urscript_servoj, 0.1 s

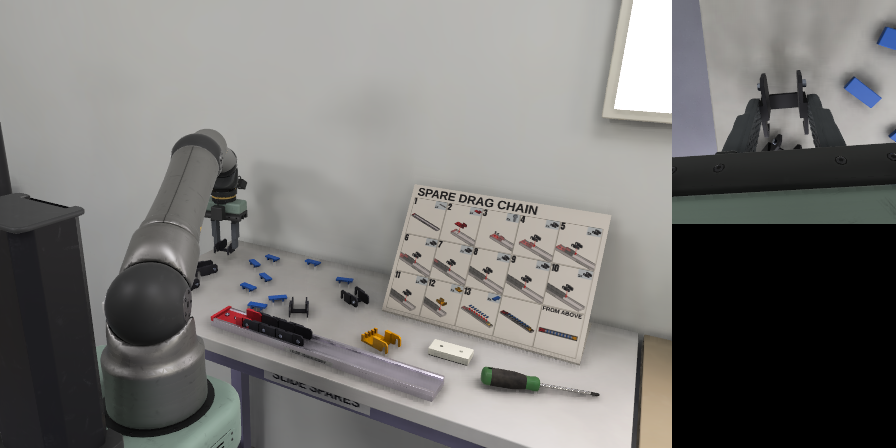R joints -29 65 4 45 -4 70 21, 652 367 51, 1 0 -100, 19 -98 0, 42. Torso joints 531. Base. Camera -469 -567 603, 83 45 -32, 48 -88 2
servoj([-0.5148, 1.1322, 0.0707, 0.7787, -0.0711, 1.2279, 0.3740])
rq_move(157)
set_torso([0.531])
set_base([0.000, 0.000, 0.0000])

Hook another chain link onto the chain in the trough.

servoj([-0.4773, 0.9713, 0.0633, 1.0519, -0.0528, 1.1193, 0.4113])
rq_move(180)
set_base([0.000, 0.000, 0.0005])
